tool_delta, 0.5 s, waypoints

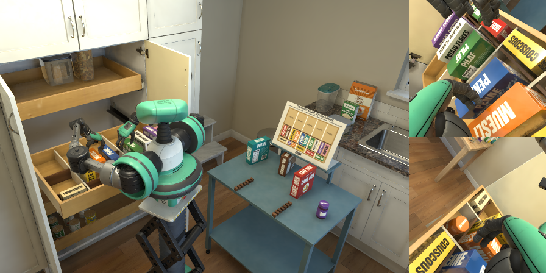R -407 1011 1607, -17 98 14, -62 1 -79, 59, tips 15 10 124, 23 83 125, 6 83 125, -10 40 66, -22 39 59. L -591 1053 1607, -24 97 7, -74 -13 -66, 62, tips 15 -8 125, 24 -85 125, 6 -85 125, -10 -40 66, -22 -39 60. Base. Camera 2153, 2 50 86, 100 -4 0

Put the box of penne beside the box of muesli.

R500500500500500500499t500500500i500500500m500500500r500500499l500500500 L509495537500500500500i500500500m500500500r500500499l500500500 B500500500
